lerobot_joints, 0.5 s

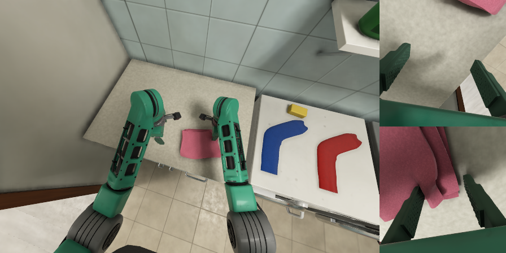R joints -20 7 48 42 137 126 57, 503 -52 879, -7 -1 -100, 99 15 -7, 63. L joints -6 -31 73 71 119 149 49, 412 190 974, 0 0 -100, -97 -24 0, 100. Torso joints 352. Base. Camera 254 15 1549, 35 10 -93, 27 -96 0
{"right_j1.pos": -19.6, "right_j2.pos": 6.8, "right_j3.pos": 48.4, "right_j4.pos": 41.8, "right_j5.pos": 136.7, "right_j6.pos": 125.8, "right_j7.pos": 56.7, "right_grip.pos": 60, "left_j1.pos": -6.4, "left_j2.pos": -30.9, "left_j3.pos": 73.1, "left_j4.pos": 71.2, "left_j5.pos": 118.5, "left_j6.pos": 149.5, "left_j7.pos": 49.0, "left_grip.pos": 96, "t1.pos": 351.8, "forward.pos": 0.0, "left.pos": 0.0, "turn_left.pos": 0.0}

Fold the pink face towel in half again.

{"right_j1.pos": -19.5, "right_j2.pos": 8.5, "right_j3.pos": 48.5, "right_j4.pos": 40.8, "right_j5.pos": 136.1, "right_j6.pos": 126.8, "right_j7.pos": 55.9, "right_grip.pos": 61, "left_j1.pos": -6.4, "left_j2.pos": -30.9, "left_j3.pos": 73.1, "left_j4.pos": 71.2, "left_j5.pos": 118.5, "left_j6.pos": 149.5, "left_j7.pos": 49.0, "left_grip.pos": 96, "t1.pos": 351.8, "forward.pos": 0.0, "left.pos": 0.1, "turn_left.pos": 0.0}
